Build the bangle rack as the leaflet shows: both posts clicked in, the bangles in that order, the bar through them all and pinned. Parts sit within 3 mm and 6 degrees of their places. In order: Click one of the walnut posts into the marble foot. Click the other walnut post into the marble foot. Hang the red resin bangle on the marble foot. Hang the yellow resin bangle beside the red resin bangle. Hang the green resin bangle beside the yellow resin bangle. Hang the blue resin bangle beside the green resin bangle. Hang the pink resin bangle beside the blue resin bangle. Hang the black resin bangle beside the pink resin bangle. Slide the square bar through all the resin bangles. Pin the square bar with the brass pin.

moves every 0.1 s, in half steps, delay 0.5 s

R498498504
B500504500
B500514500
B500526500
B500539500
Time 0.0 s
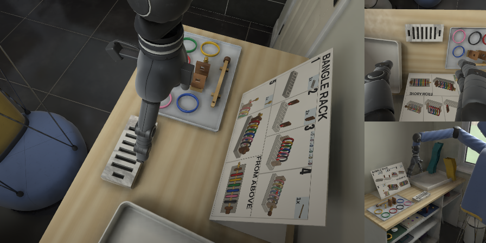C560 R497606314500600500536500593152t500408677i515590678m485590678e417507242

B500549500
B500557500
R498496499 B500562500
B500563500
B500561500
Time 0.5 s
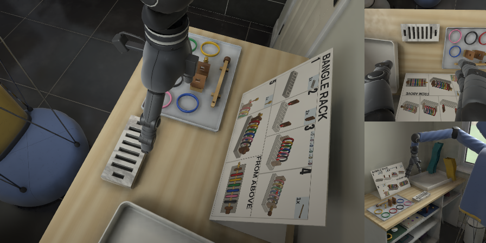C560 R499606321500600501536499593152t500408677i515590678m485590678e420507248

B500556500
B500549501
B500539501
B500525500
B500511500
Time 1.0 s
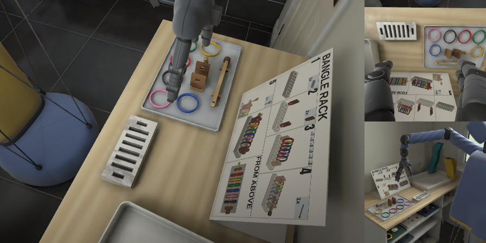C560 R510606348500600500536500593152t500408677i515590678m485590678e430507276

hold
hold
hold
hold
hold
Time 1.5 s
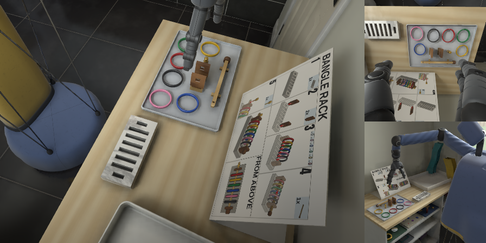C560 R518606370500600500536500593152t500408677i515590678m485590678e438507297

hold
hold
hold
hold
R500504504t500502500i500498500m500498500e503498504
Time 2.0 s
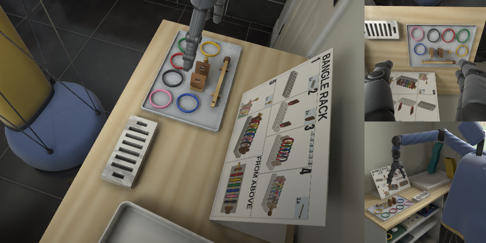C560 R518606370500600500535500593152t500408677i515590678m485590678e439507298

R501512507t500505502i500496501m500496501e503492508
R501524507t500503500i500497500m500497500e504488511
R501534507500498500500t500510500i500491500m500491500e506488514
R504544511t500509499i500490499m500490499e509488518
R504552511500498500500t500509499i500490499m500490499e512492521
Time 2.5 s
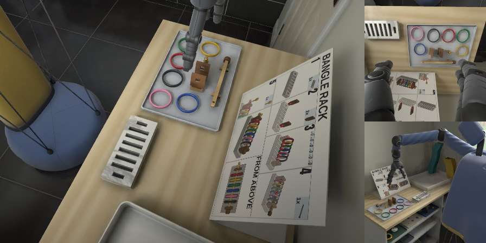C560 R518606369500600500536500593152t500408677i515590678m485590678e438507298

R504554511t500507499i500490499m500490499e512494521
R504552511501498498500t500506500i500489500m500489500e512498521
R504552511t500506500i500488500m500488500
R504552511501498498500t500507500i500488500m500488500
R505554512499498497500t500507500i500488500m500488500
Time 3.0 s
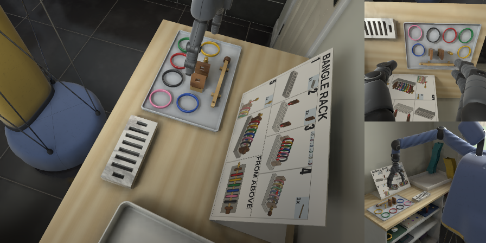C560 R519616371499600500535500594136t500420677i515578679m485578679e440503301

R505552512498498499500t500508500i500488500m500488500e520534514
R504546513500498500500t500508500i500488500m500488500
R504538513t500509500i500488500m500488500
R502528510501498498500t500509500i500488500m500488500
R500516504t500510500i500488500m500488500
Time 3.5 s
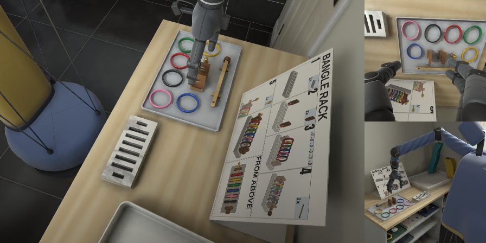C560 R520629373499600500533500594112t500429677i515563678m485563678e443505306

R499504502t500509500i500488500m500488500
Rt500511500i500488500m500488500
Rt500511500i500488500m500488500
Rt500512500i500490500m500490500
Rt500512500i500495500m500495500
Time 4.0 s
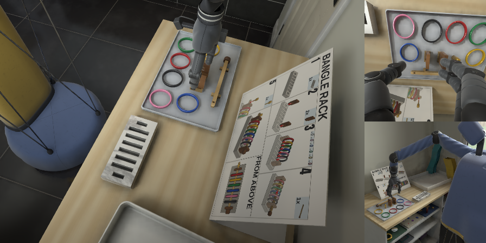C560 R522641376500600500531500595082t500441677i515545678m485545678e447512309

Rt500513500i500497500m500497500
R498496504t500513500
R497496505t500507498i500493499m500493499
R497496505t500503500i500499500m500499500
Rt500507498i500496499m500496499
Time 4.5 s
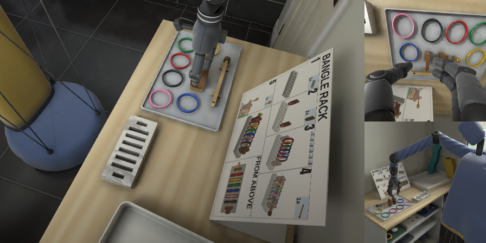C560 R522642376500600500531500595045t500459677i515527678m485527678e447513309

Rt500502500i500502500m500502500
hold
Rt500498501
R500500504
R499506506t500501500i500499500m500499500
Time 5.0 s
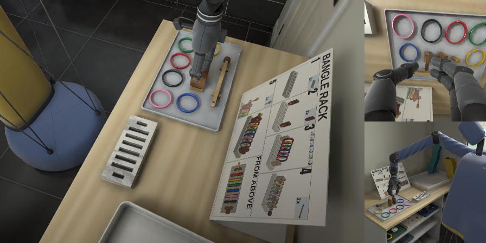C560 R522642376500600500531500595027t500472676i515522678m485522678e447513309

R500512509t500505498i500496499m500496499
R500516509t500502500i500499500m500499500
R500522509497500501500t500506498i500496499m500496499
R499524506t500500501i500500501m500500501e509514513
R500522504t500504499i500496499m500496499
R499514502t500497502i500502501m500502501
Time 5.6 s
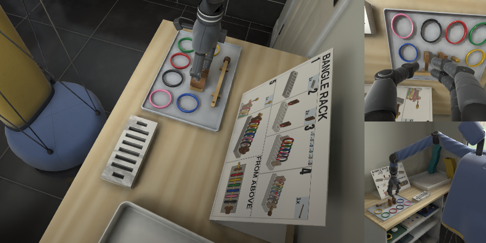C560 R522643377500600500531500595027t500474676i515524678m485524678e448513309

R498508504t500497501
R496504503
hold
hold
hold
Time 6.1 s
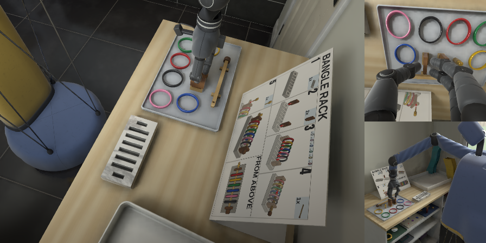C560 R522648378500600499531501595020t500479675i515521677m485521677e450516312

Rt500505500i500495500m500495500
hold
Rt500505500i500495500m500495500
Rt500505500i500495500m500495500
Rt500505500i500495500m500495500
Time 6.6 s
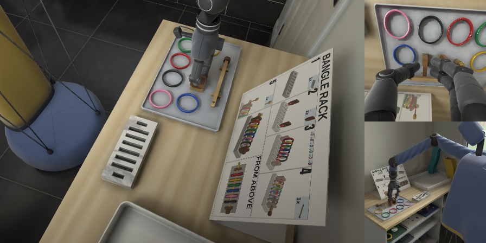C560 R522651378500600499531501595024t500476677i515522678m485522678e450517312

Rt500505500i500495500m500495500
Rt500505500i500495500m500495500
Rt500505498i500496498m500496498
R499498502t500516492i500488494m500488494
Rt500526485i500480490m500480490
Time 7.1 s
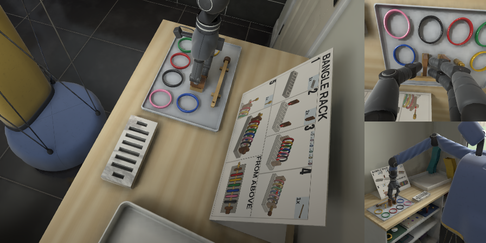C560 R522651378500600499531501595014t500481677i515518678m485518678e450517312

Rt500528484i500478489m500477489
Ri500477489
hold
hold
R499494502
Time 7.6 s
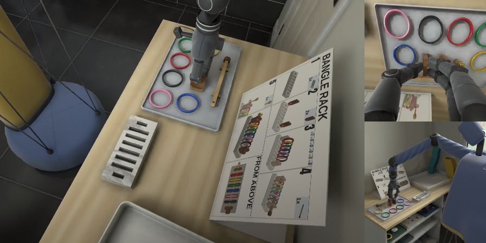C560 R522651378500600499531501595005t500486676i515513678m485513678e450517312

R499490502
R499484502
R499478502
R498466504
R496454503
R495442497t500519489i500484492m500484492e489466495
R490438488
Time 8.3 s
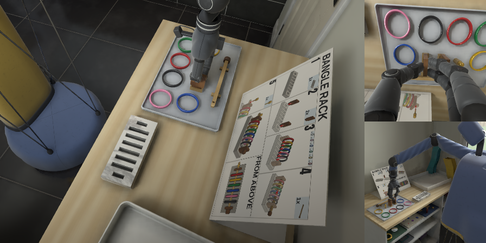C560 R522650378500600499531501595004t500487676i515513677m485513678e450517311

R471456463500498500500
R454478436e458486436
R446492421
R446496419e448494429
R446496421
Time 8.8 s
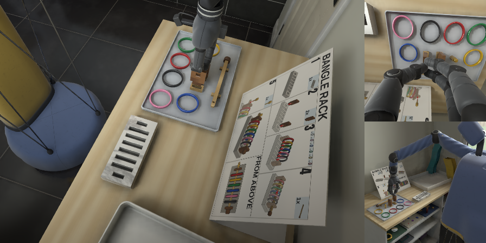C560 R522638377500600499531501595000t500495672i515506675m485507675e448511310

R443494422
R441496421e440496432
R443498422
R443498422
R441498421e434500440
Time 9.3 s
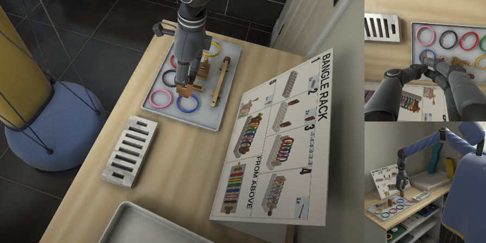C560 R511634361501600500530500595000t500495672i515507675m485507675e436505294

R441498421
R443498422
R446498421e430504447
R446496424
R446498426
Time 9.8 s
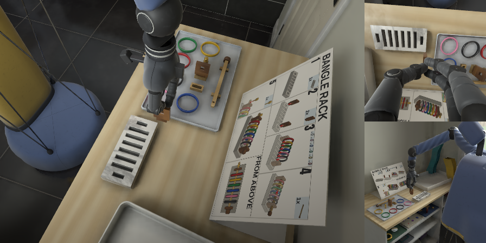C560 R495634339500600500530500595000t500495672i515507675m485507675e418504276

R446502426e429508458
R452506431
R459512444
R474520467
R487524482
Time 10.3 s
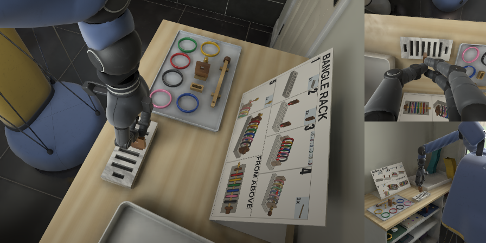C560 R479634316500600500530500595000t500495672i515507675m485507675e398504261

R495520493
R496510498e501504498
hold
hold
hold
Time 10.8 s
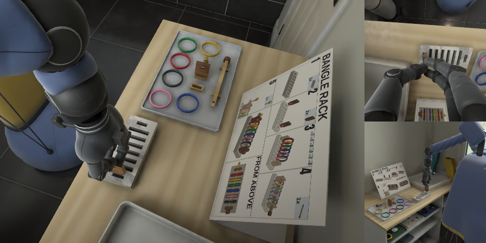C560 R468638301500600500530500595000t500495672i515507675m485507675e383507252

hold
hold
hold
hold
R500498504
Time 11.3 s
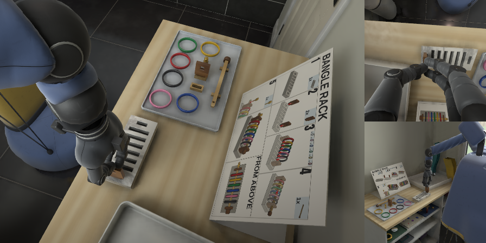C560 R468641300500600500530500595000t500495672i515507675m485507675e383508252

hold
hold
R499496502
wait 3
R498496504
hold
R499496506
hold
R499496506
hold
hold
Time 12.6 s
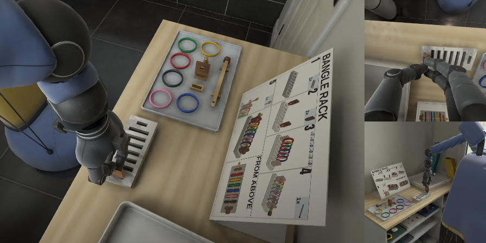C560 R468641300500600499530501595000t500495672i515507675m485507675e383508252

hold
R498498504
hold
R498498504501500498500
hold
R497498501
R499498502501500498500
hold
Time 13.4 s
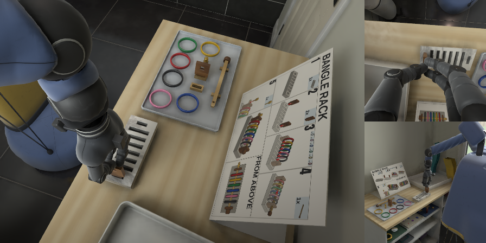C560 R468641301500600500530501595000t500495672i515507675m485507675e383508252

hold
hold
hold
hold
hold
